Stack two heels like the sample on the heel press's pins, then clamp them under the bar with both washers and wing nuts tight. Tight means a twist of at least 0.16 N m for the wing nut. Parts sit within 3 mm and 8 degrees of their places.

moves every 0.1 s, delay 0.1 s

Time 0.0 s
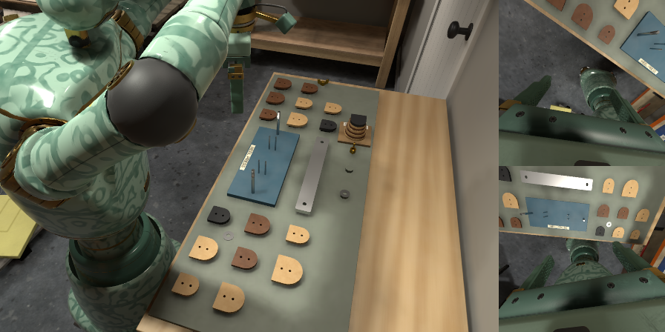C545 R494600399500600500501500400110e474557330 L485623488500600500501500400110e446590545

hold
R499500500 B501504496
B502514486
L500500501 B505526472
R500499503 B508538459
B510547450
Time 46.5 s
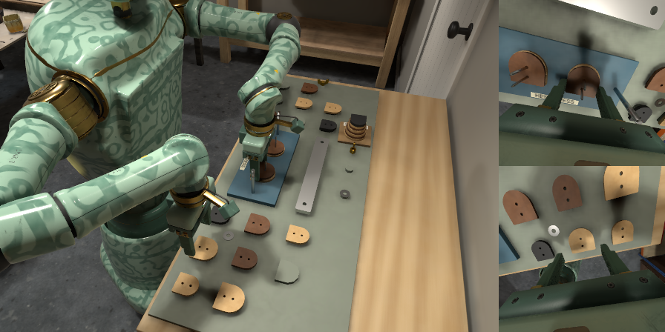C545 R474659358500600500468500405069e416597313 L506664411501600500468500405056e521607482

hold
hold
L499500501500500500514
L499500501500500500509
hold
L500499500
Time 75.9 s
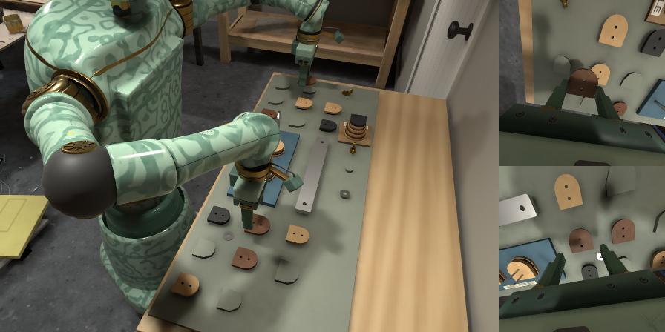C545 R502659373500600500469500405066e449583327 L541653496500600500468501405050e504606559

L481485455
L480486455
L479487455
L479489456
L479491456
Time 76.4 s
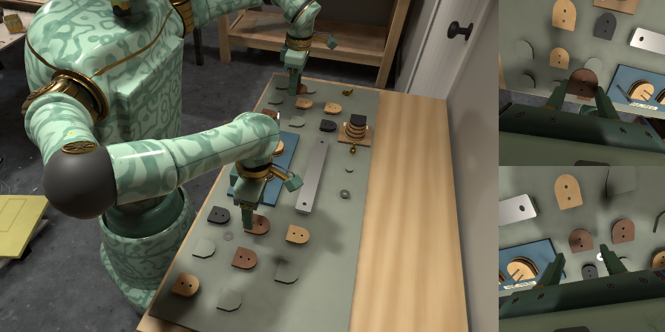C545 R502659373500600500469500405066e449583327 L531646472500600501469501405050e516600543

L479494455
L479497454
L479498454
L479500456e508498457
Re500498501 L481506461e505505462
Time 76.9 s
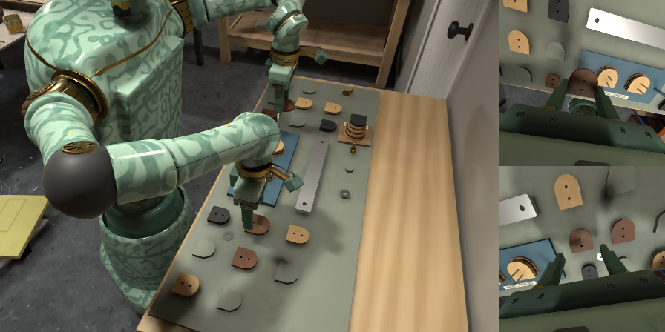C545 R502659373500600500469500405066e449583327 L520643448500600501469501405050e523594520

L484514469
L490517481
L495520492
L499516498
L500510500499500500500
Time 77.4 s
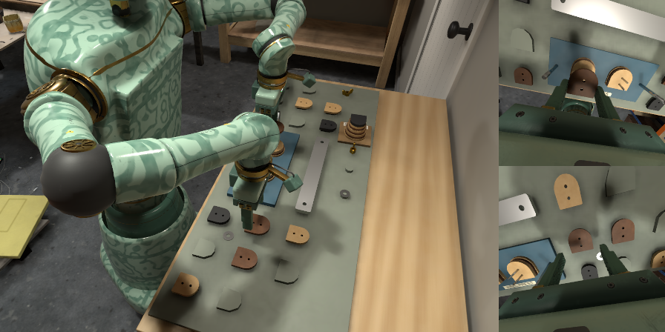C545 R502659373500600500469500405066e449583327 L513650434500600501469501405050e524598505

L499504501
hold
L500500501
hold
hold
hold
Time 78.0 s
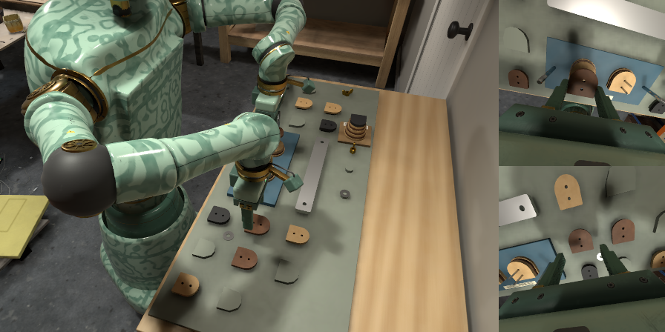C545 R502659373500600500469500405066e449583327 L513653434500600500469500405050e525600506

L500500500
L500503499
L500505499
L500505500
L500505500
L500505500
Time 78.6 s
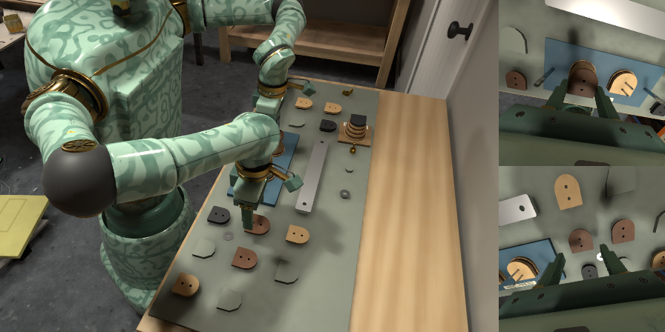C545 R502659373500600500469500405066e449583327 L513655434500600500469500405050e525601506

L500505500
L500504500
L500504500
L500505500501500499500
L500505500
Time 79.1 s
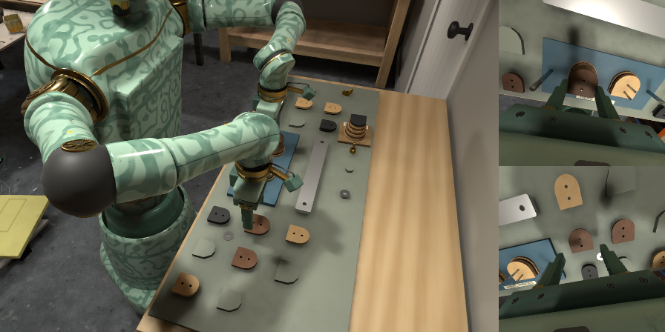C545 R502659373500600500469500405066e449583327 L513658434500600500469500405050e525603506

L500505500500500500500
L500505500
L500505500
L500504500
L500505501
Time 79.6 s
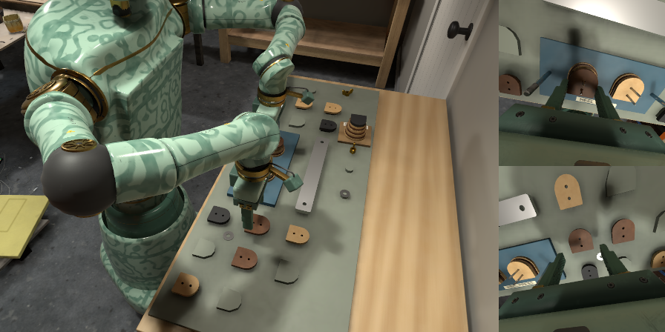C545 R502659373500600500469500405066e449583327 L513661434500600500469500405050e525605505

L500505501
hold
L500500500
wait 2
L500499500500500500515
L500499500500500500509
